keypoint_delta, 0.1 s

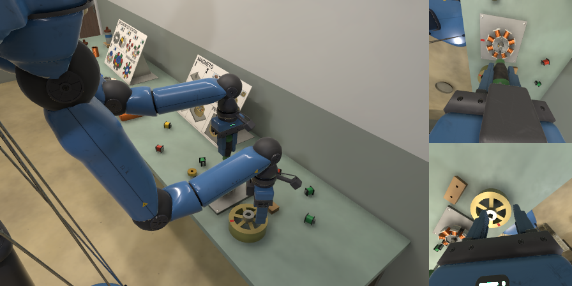R 139 724 651, 0 100 -1, -2 -1 -100, 55. L 45 633 839, 0 100 0, 84 0 55, 30. Base. Camera 836, 0 59 81, 100 -1 0

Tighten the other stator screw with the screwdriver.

R500500500 L499505500475500486525500516 B500500500
